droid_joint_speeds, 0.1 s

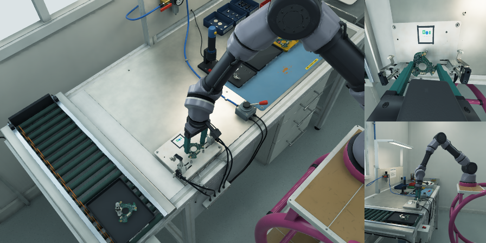R joints -22 46 11 109 -15 25 36, 698 202 893, 3 11 -99, -10 -99 -11, 61. Camera 226 644 1923, 46 -38 -81, -69 -73 -5

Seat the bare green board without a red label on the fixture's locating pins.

[-0.02, 0.04, -0.01, -0.01, 0.01, -0.03, 0.02, 0.36]
